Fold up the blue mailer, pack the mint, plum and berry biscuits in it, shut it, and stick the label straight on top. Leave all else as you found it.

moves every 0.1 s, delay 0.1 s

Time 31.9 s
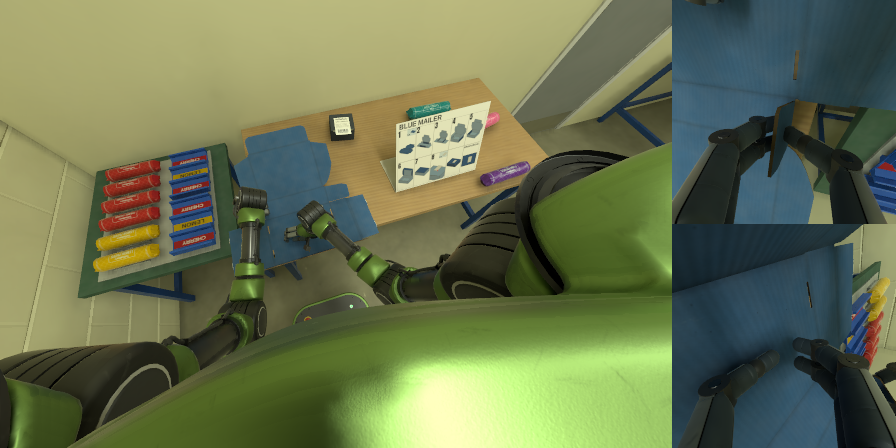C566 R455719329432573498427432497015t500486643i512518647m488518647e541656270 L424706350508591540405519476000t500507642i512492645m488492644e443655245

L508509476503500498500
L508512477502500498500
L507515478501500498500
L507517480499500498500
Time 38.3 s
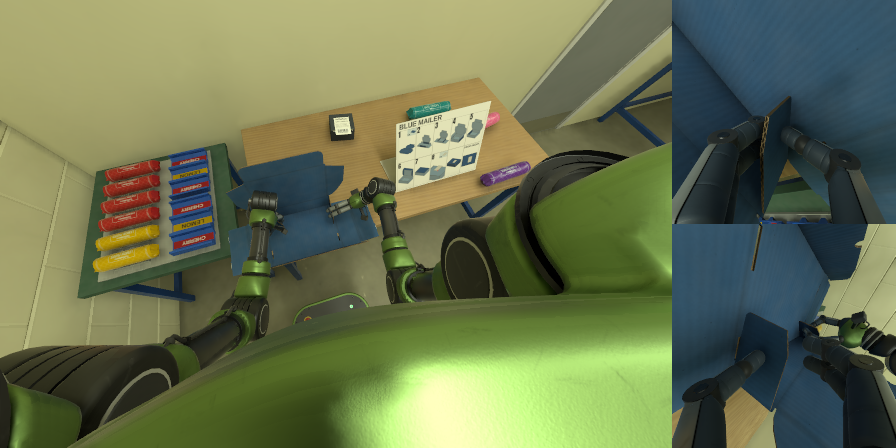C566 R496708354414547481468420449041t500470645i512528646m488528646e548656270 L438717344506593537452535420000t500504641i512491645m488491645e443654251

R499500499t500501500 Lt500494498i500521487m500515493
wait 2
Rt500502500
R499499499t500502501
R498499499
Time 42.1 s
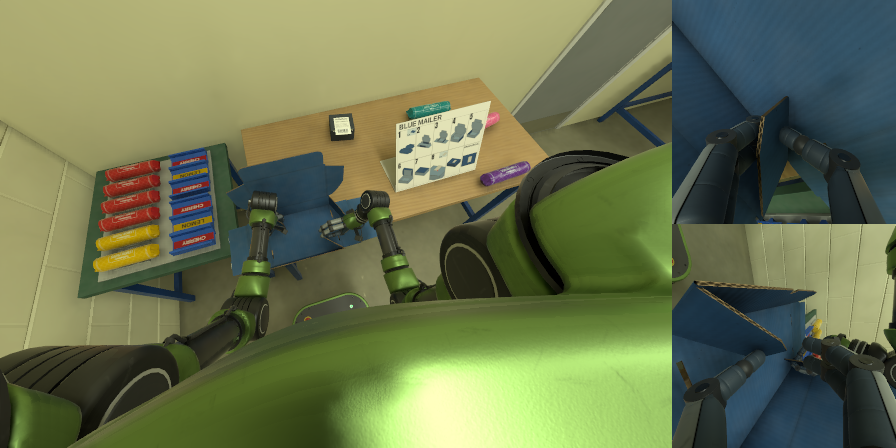C566 R492703329413542475459409488040t500471645i512528646m488528646e550656257 L438718344507593537452536420000t500502639i512489646m488490645e443654252

R530500525500515500500
R536500522500511500500
R538500518500506500500
R528500511t500499500
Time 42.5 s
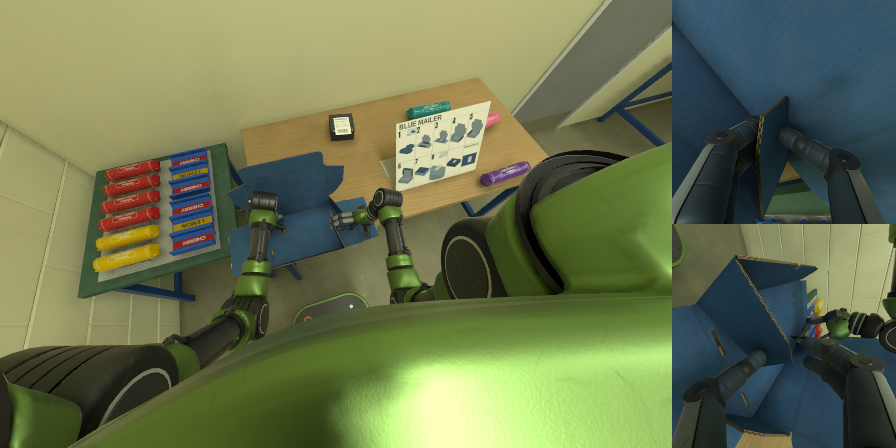C566 R505703338410542488458409494040t500472645i512528646m488528646e549656258 L438718344507593537452536420000t500502639i512489646m488490645e443654252

R515500505t500499500
Rt500499500
Rt500500501
hold
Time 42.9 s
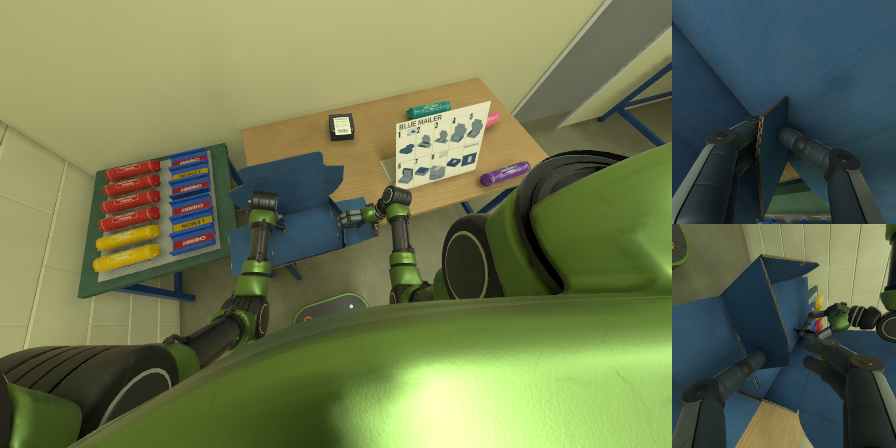C566 R508703339410542488458409494040t500471645i512528646m488528646e549656259 L438718344507593537452536420000t500502639i512489646m488490645e443654252

R502501501499502500500
R515506505491512500500 Lt500491496
R530511510483522502500t500499500i500501500m500501500
R540509512476527510500
R543504511474526518500t500498500i500502500m500502500
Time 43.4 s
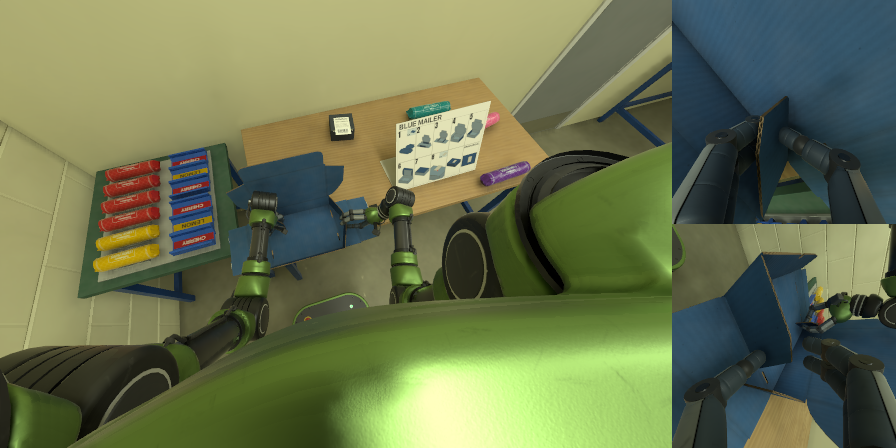C566 R514705341408540497460409511041t500471646i512529646m488529646e549656260 L438718344507593537452536420000t500502639i512489646m488490645e443654252

R540500503475526524500t500498500
R535499495477527525500t500497500i500502500m500502500
R529501484479530524500t500498500
R524502477481531523500t500498500i500502500m500502500 L499507498
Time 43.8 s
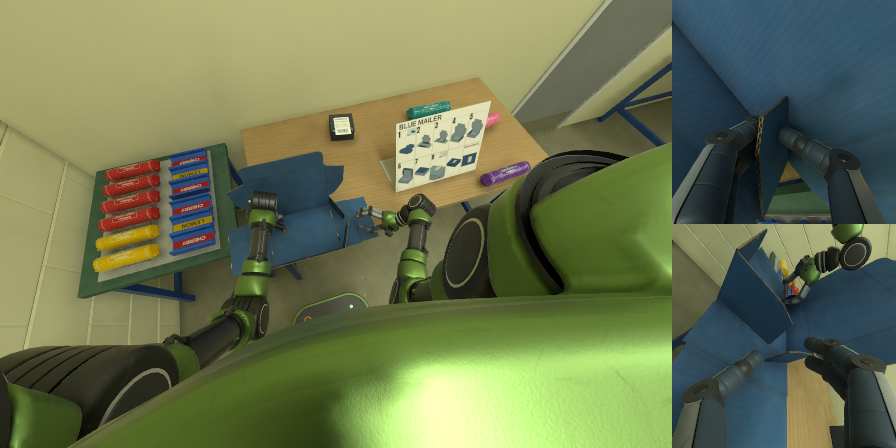C566 R528705341404513524500413549046t500468646i512531646m488531646e548656262 L438718344507593537452536420000t500502639i512489646m488490645e443654251

R518504472482532524500
R514507469483532524500t500498500i500503500m500503500
R510510469483531525500i500502500
R508514470482530526500t500498500i500502500
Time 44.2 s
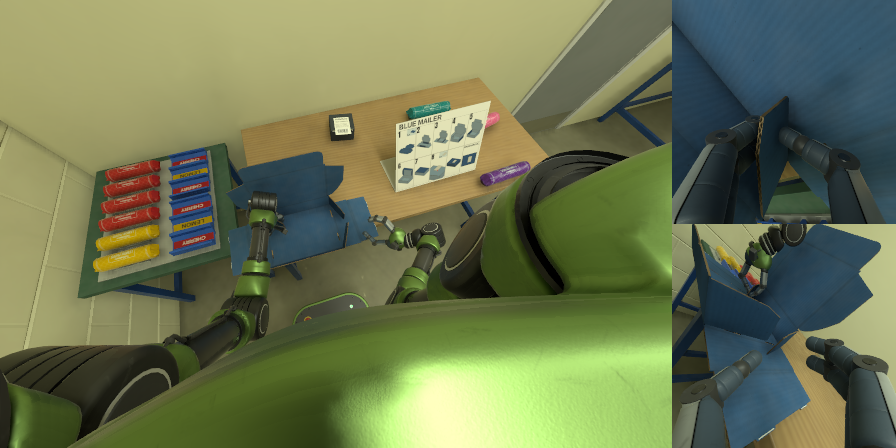C566 R535707333418496557544431557050t500466646i512533646m488533646e540655252 L438718344507593537452536420000t500502639i512489646m488490645e443654252

R504517472482528528500t500498500
R501521475481527530500t500498500i500502500m500502500
R497525480479524530500t500498500
R495528486477521531500t500498500i500503500m500503500
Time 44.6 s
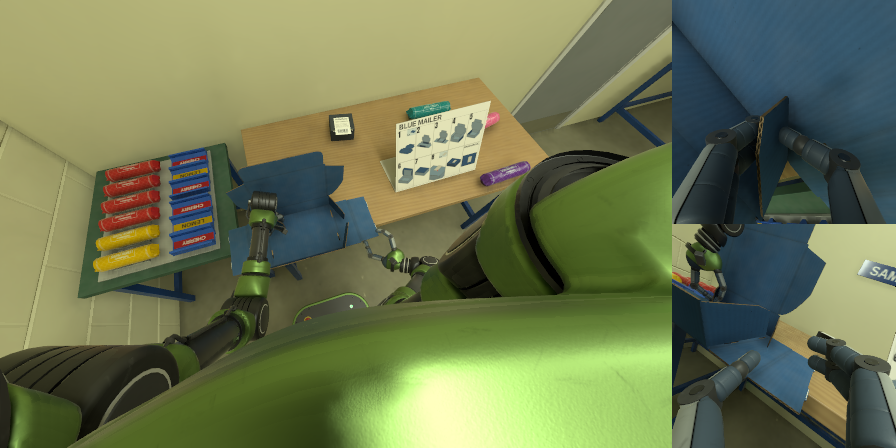C566 R537712325441488580576460551052t500465646i512534646m488534646e532654250 L438718344507593537452536420000t500502639i512489646m488490645e443654252

R493531493475517531500
R492532499474513529500
R494524502481508521500t500499500 Lt500492497m500516493
hold
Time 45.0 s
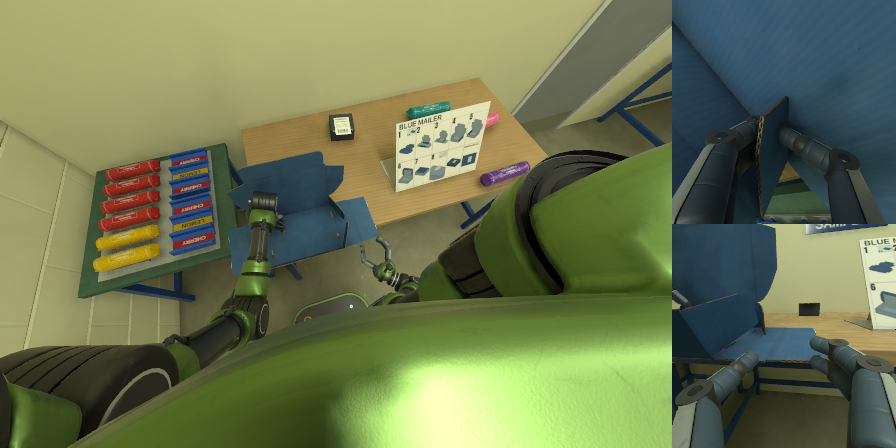C566 R535723323461496592592504539056t500463646i512536646m488536646e533655252 L438718344507593537452536420000t500502639i512489646m488490645e443654252

hold
hold
hold
hold
hold
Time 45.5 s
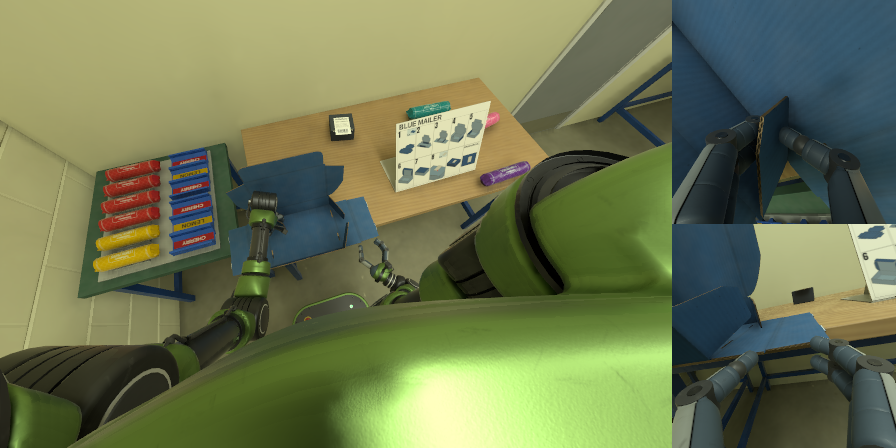C566 R535725323463499593592511537057t500463646i512536646m488536646e534655252 L438718344507593537452536420000t500502640i512489646m488490645e443654252

hold
R500500501
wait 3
R494510501500501500500
R489519504500503500500
R487518512
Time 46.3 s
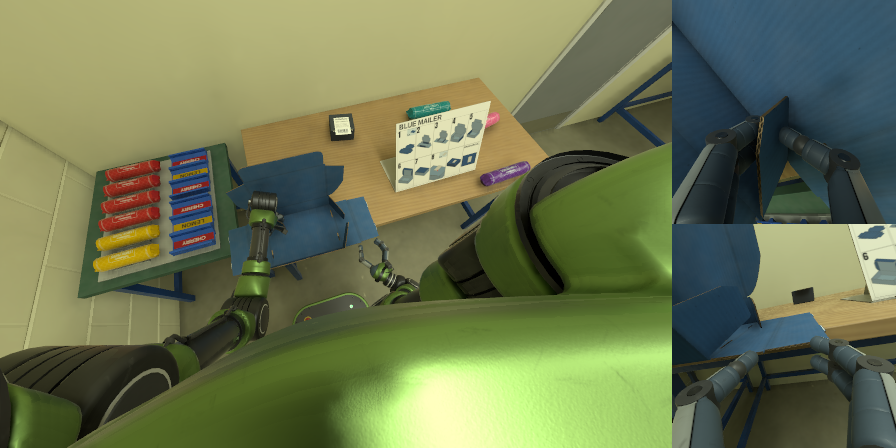C566 R533728324464498593593511535057t500463646i512536646m488536646e537655253 L438718344507593537452536420000t500502640i512489646m488490645e443654252

R489510521
R490503528
R491499529501500499500
R493492521508499496500
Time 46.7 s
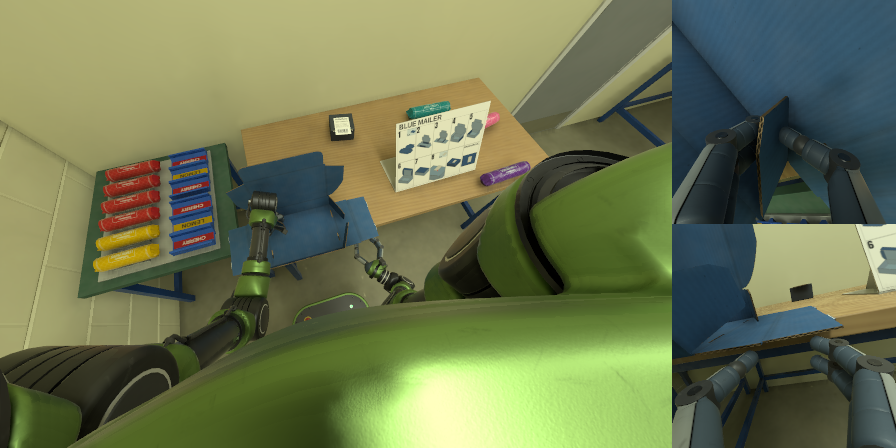C566 R530730332466498594593511534057t500463646i512536646m488536646e543656255 L438718344507593537452536420000t500502640i512489646m488490645e443654252

R497484512517498492500t500499500
R499481505525496488500
R500481503530495485500i500501500
R499481504532493483500i500501501 Lt500491496m500515494
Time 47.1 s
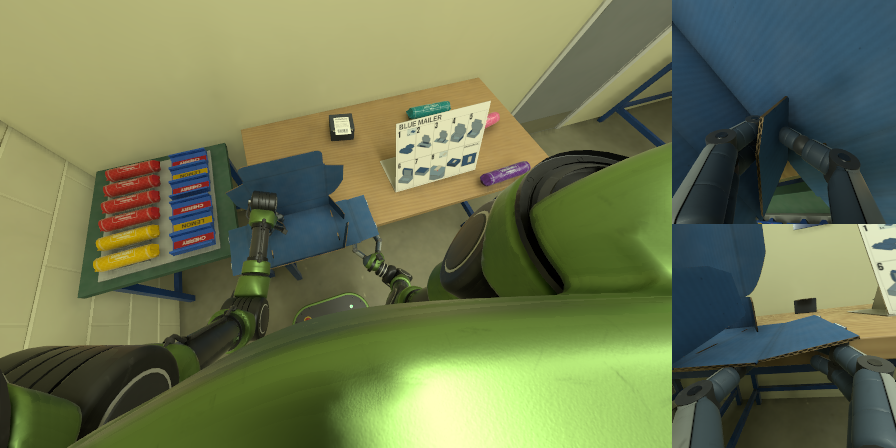C566 R529724335461480590592491538057t500462646i512537646m488536646e547656260 L438717344507592537452536420000t500502639i512489646m488490645e443654252

R498481504532491481500
R496480507531488480500t500499500
R493479509531487480500t500497500i500501500m500502500
R489478514532485481500i500501500
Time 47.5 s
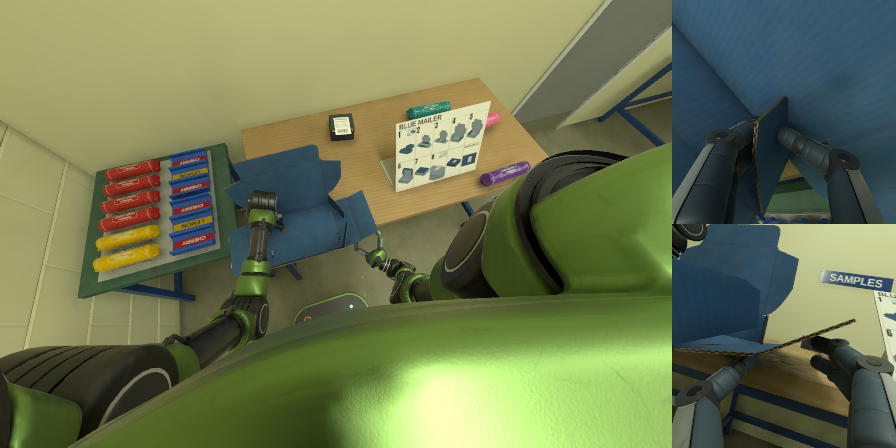C566 R528718337445460573582456538058t500462645i512538647m488537646e552656268 L437717345507592538452536420000t500500638i512488646m488489646e443654252

R485478517532483482500t500496500i500502500m500503500
R483477519530482480500
R482476517527482478500t500497500i500502500m500502500
R480476512525482475500
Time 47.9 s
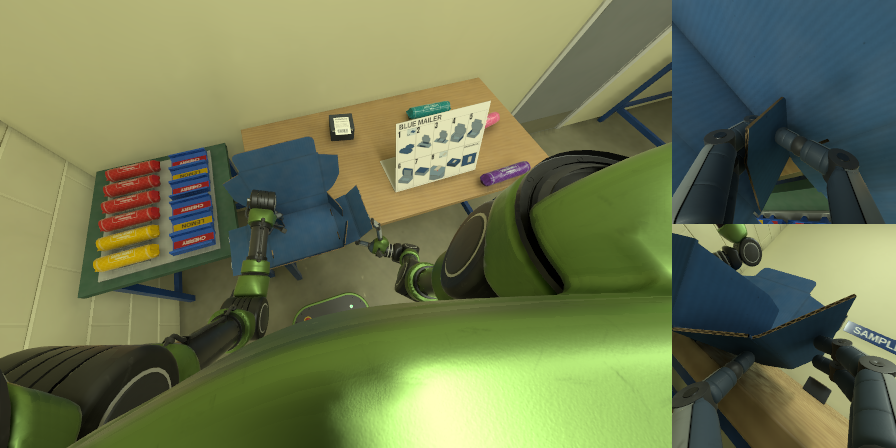C566 R524711341425453547564430533065t500457645i512541647m488539646e554655274 L437717345506592538452536420000t500499637i512486646m488488646e443654252

R479476507523481474500t500499500i500502500m500502500
R477478505522481474500
R476480509521480474500t500499500i500503500m500503500
R474483511520479474500
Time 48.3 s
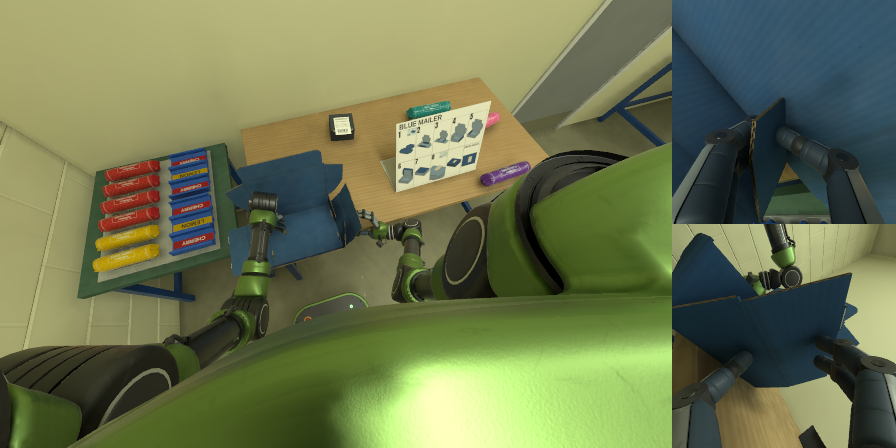C566 R516704343406471517532408521068t500456645i512542646m488541646e551656270 L438718344507593537452536420000t500500638i512487647m488488646e443654251

R473485512519479474500t500499500i500503500
R473487506517479473500t500499501
R475489499515480474500
R482492496511486481500t500501500m500501500
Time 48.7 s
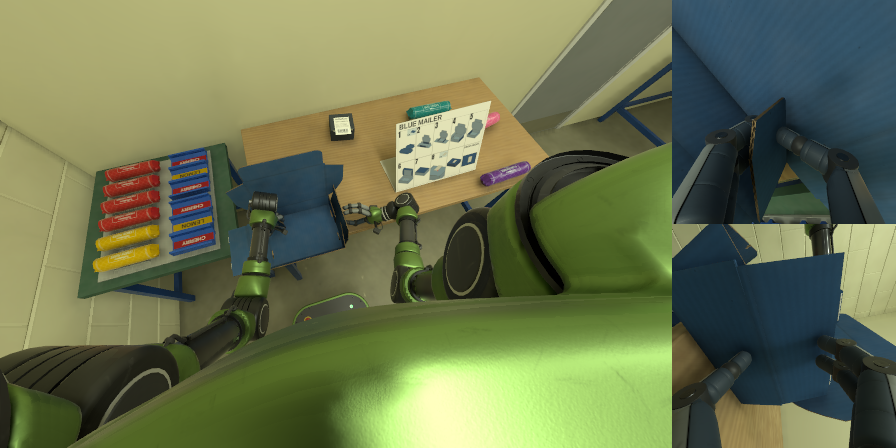C566 R507700345401501488498400503072t500454646i512544646m488542646e550656271 L438719344507593537452535420000t500500638i512487647m488488646e443654251

Ri500501501
Ri500500501
R499500499500499500500 Lt500492496m500515493
hold
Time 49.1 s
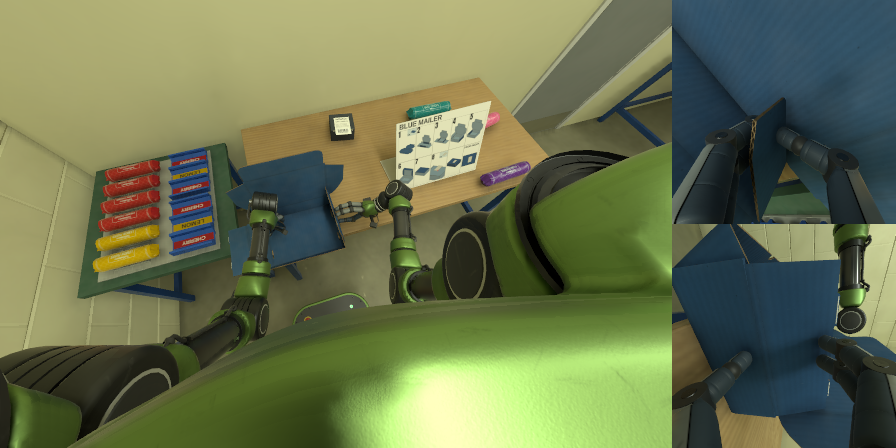C566 R504699345403515480486401495071t500456645i512545647m488543646e550656271 L438719344507593537452536420000t500500638i512487647m488488646e443654251

Ri500499500
R499500499500500498500
R495499498502498489500
R490499498505497480500i500498499
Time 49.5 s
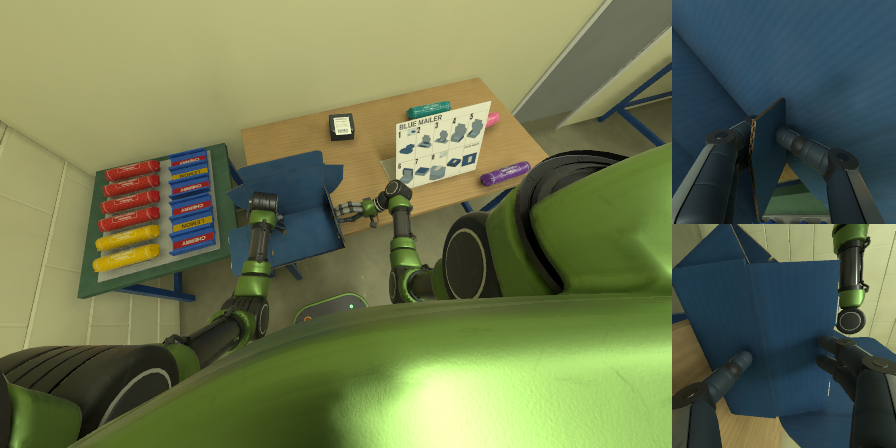C566 R504699344404516479485401496071t500456645i512545647m488543646e549656271 L438719344507593537452535420000t500499638i512487647m488488646e443654251

R486499498507495473500
R485499497507495470500t500501500i500496499m500499500
R486501497507497469500t500504500i500497500m500497500
R487504497508498469500t500510499i500493500m500492500
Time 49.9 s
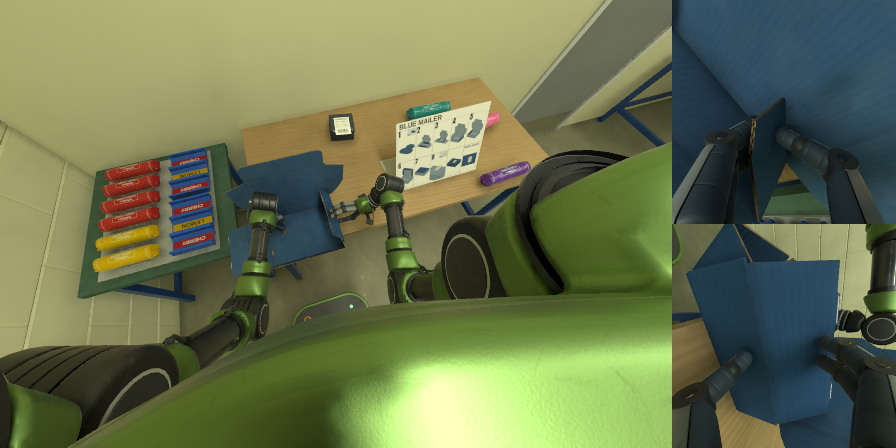C566 R500699344414545476456411487070t500456645i512544646m488543646e548656269 L438719344507593537452535420000t500499638i512487647m488488646e443654251

R488506497509499469500t500520497i500487499m500485499
R489507497509500469500t500514498i500490499m500488499
R490507496509500469500t500509499i500493500m500490500
R491508497509500470500t500502501i500500501m500496501
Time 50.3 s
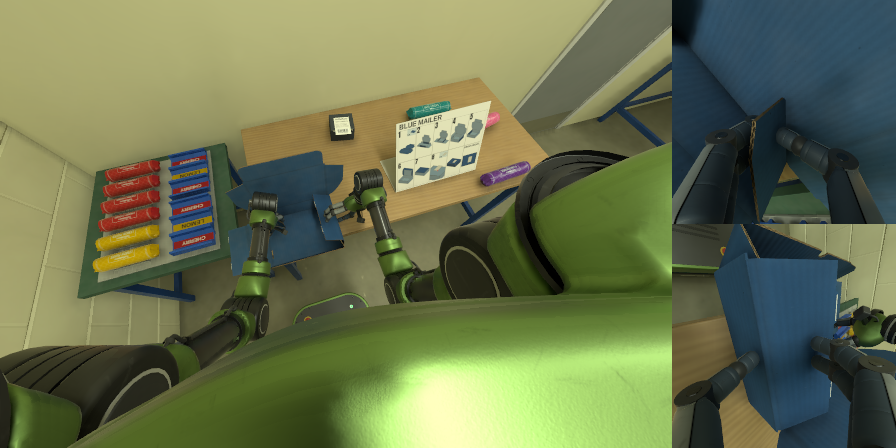C566 R498702343437575481428434479052t500466644i512535645m488535646e546656268 L438719344506593537452535420000t500499638i512487647m488488646e443654251

R492508497509500470500
R493510498509500471500m500498500
R494510498508500472500t500505500i500497500m500494500
R496511499508500473500
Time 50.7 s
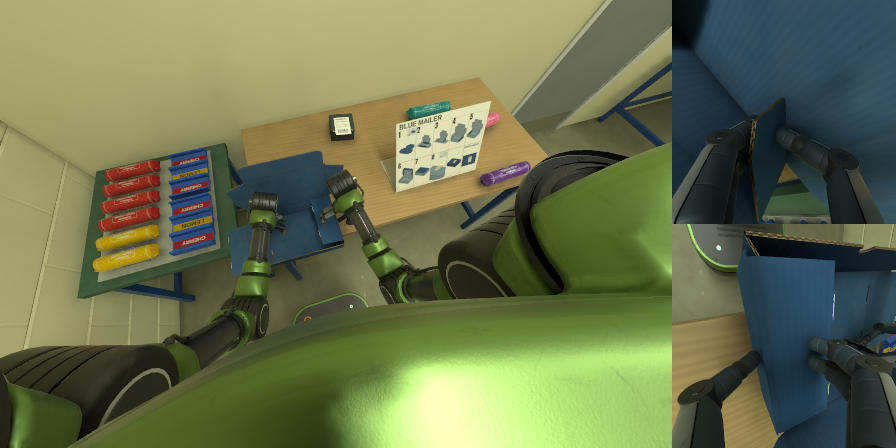C566 R496705343467594491410465474050t500467645i512535646m488533646e543656271 L438719344507593537452536420000t500499638i512487647m488488646e443654252

R498510499507500473500t500505499i500496500 Lm500515494
R498510499507500475500t500506499i500496500m500494500
R500512499505500482500t500507499i500495500m500493500
Ri500494500m500492500
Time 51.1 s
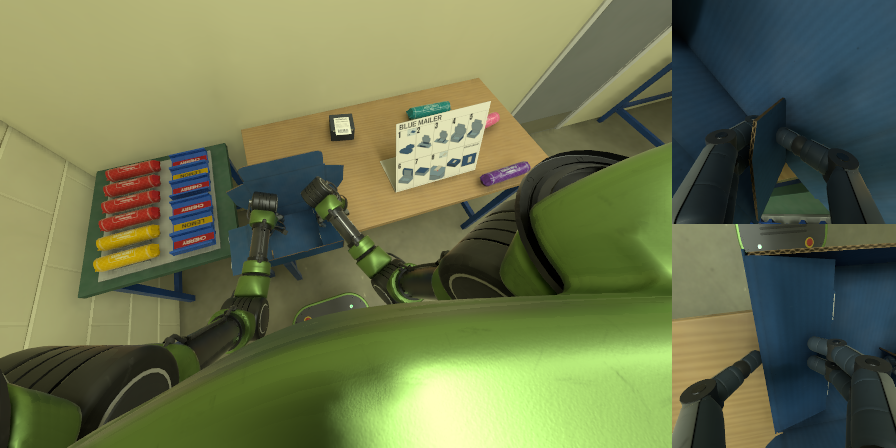C566 R496705344494600499404494472048t500468645i512533645m488532645e538655275 L438719344507593537452536420000t500500638i512487647m488488646e443654253

Rt500509498
R504515500500501495500t500511498i500494501m500492501
Rt500512497i500493501m500491500
hold
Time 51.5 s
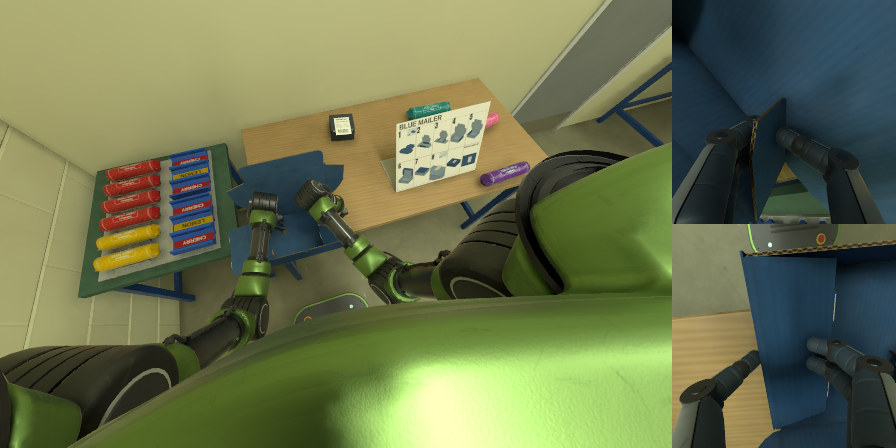C566 R496705344497600501404497472048t500467646i512533644m488532645e538655275 L438719345507593537452536420000t500499638i512487647m488488646e444654253

R503514500500501496500t500513497i500491501m500489500
R504513500498500502500t500514496i500491500
R504511500496500508500
R504509500495500514500t500510498i500493501m500492501
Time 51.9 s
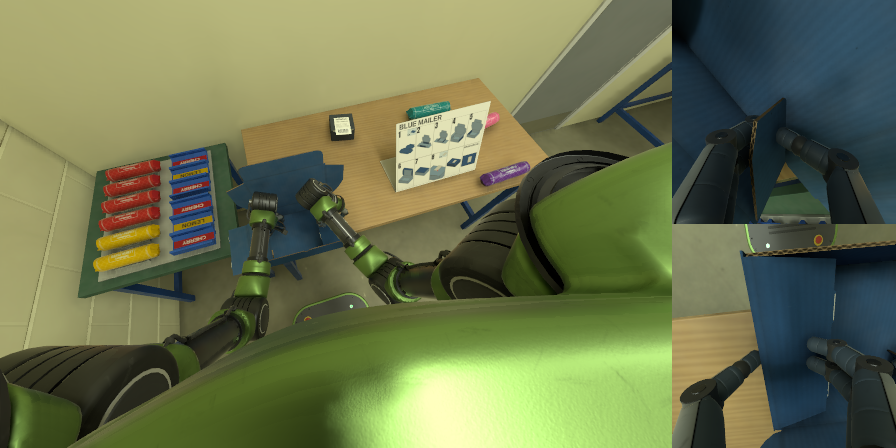C566 R496705344489599498405489472046t500470644i512533645m488533646e539655274 L438719344507593537452536420000t500499638i512487647m488488646e444654252

R502506500494501517500t500499500i500498501m500498501
R501502499494500519500t500493501i500503501m500503500
R501499499494500520500t500492501i500504500m500504500 Lt500492496m500514495
R501497499496500514500t500493501i500505500m500505500
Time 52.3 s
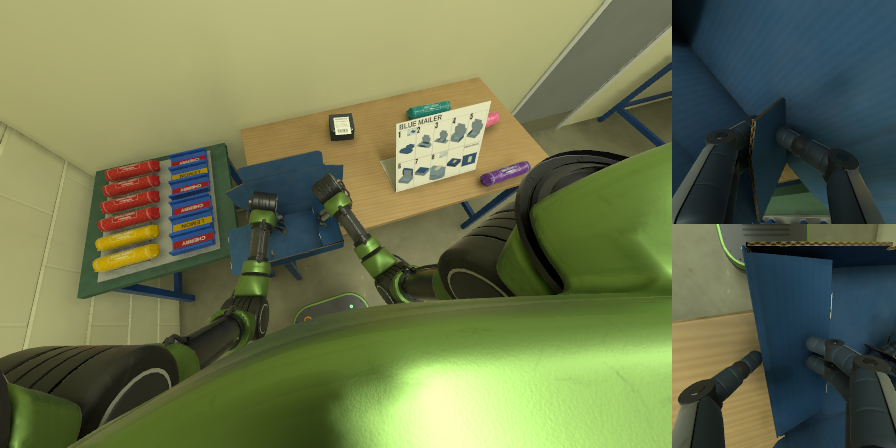C566 R496705343470595492409469473052t500465645i512534646m488534646e543656271 L438719344507593537452535420000t500499638i512487647m488488646e443654251

R500498499498500508500t500496501i500504501
Rt500499500i500503501
R500501499500500499500t500503500i500499501m500498501
R500503499502500492500t500506499i500495500m500496500
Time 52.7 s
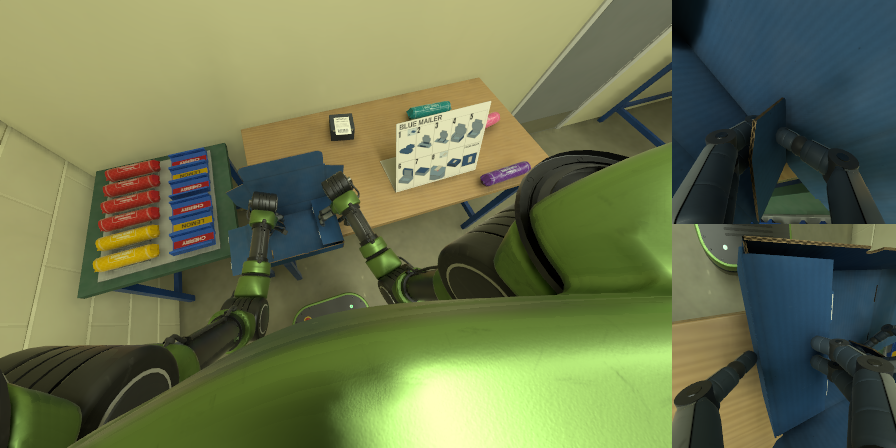C566 R496705343463592490411462474058t500462645i512538647m488537646e544656270 L438719344507593537452536420000t500499638i512487647m488488646e443654251

R499505499504500485500t500514498i500488499m500489499
R498507499506500480500t500522494i500482496m500483496
R498507499506500479500t500522494i500482496m500483496
R498506499506500479500t500522493i500482495m500483496
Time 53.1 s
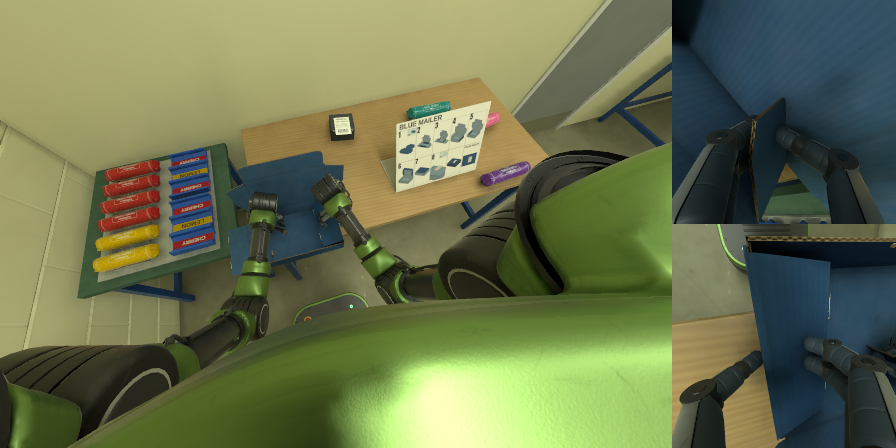C566 R497707343482598495406482473035t500473644i512525645m488524644e541656272 L438719344506593537452535420000t500500638i512487647m488488646e443654251

R498505499506500480500t500516496i500490498m500491499
R497503499505500486500t500509499i500497501m500497501
R497502500503500492500t500504500i500503502m500502502
Rt500501500i500505502m500505502
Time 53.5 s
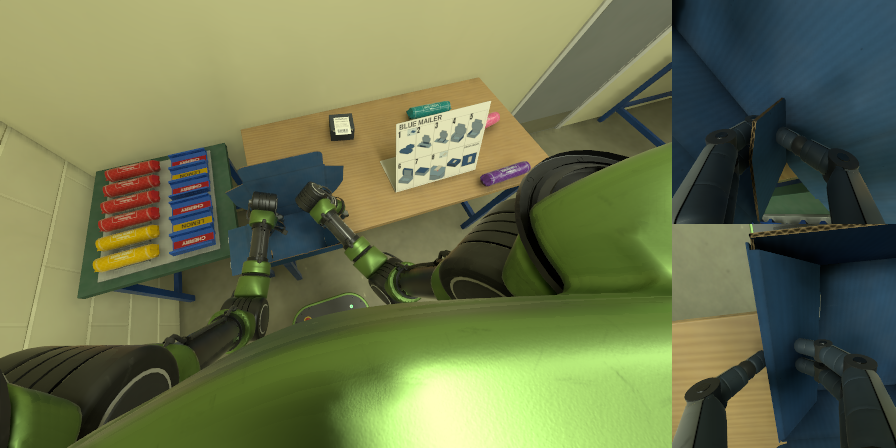C566 R497708343500600500404500472028t500475644i512520644m488520644e538655274 L438719344506593537452535420000t500500638i512487647m488488646e443654251

Rt500501500i500506502m500506502
Rt500500501i500505501m500505501
Rt500499501
hold
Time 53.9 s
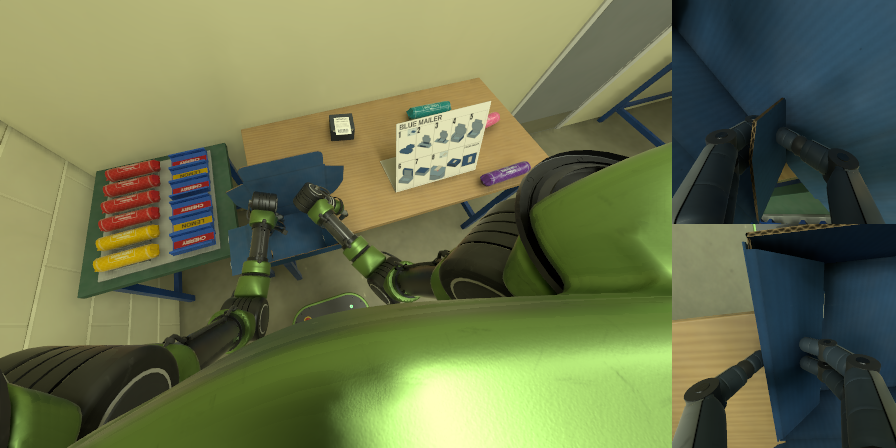C566 R497708343501600501404501472036t500472645i512526646m488526646e538655274 L438719344507593537452536420000t500500638i512487647m488488646e444654251

Rt500499500m500502500
Ri500501500
R500504499
R501511500500500498500
